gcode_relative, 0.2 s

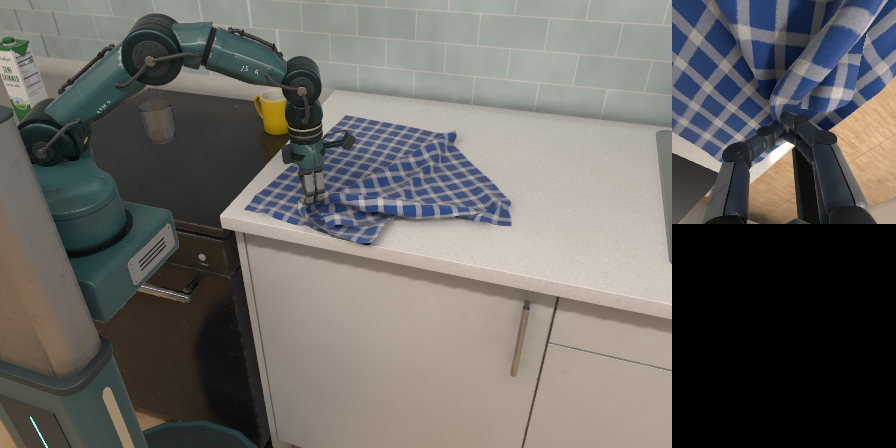R 331 -270 100, 0 0 -100, -73 -68 0, 0, tips 0 -7 122, 10 2 124, -10 3 123. Camera -503 -665 699, 75 31 -58, 36 -93 -4

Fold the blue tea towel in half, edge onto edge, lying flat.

G91 G1 X0.9 Y4.1 Z-3.4 A0.0 B0.0 C0.5 S0.0
